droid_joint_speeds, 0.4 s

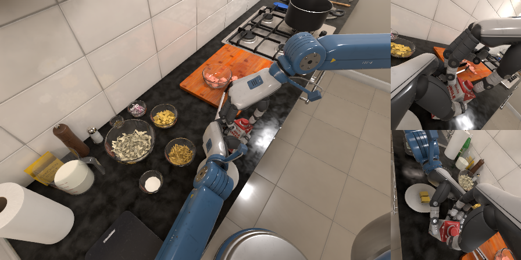R joints 66 21 -87 107 -109 53 173, 532 168 142, 0 1 -100, -1 100 1, 54, tips 13 22 177, 33 97 178, 10 98 178, -14 57 93, -31 56 85. L joints -23 40 -18 127 -4 -24 105, 534 165 93, 40 -79 -46, -89 -45 0, 47, tips 22 -30 177, 29 -99 179, 6 -99 178, -17 -98 172, -40 -93 155. Torso joints 589. Camera 146 383 693, 57 -8 -82, -14 -99 0

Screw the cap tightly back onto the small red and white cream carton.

[0.01, 0.00, 0.01, 0.00, 0.01, 0.01, 0.00, 0.76, 0.022, 0.033, -0.002, 0.000, 0.000, 0.000, 0.000, 0.000, 0.000, 0.000, -0.001, 0.002, 0.000, 0.000, 0.000, 0.00, 0.00, 0.00, 0.00, 0.00, 0.00, 0.00, 0.76, 0.000, 0.026, 0.010, 0.000, -0.017, 0.006, -0.001, -0.008, 0.003, 0.000, -0.003, 0.001, 0.000, 0.000, 0.000, 0.000]
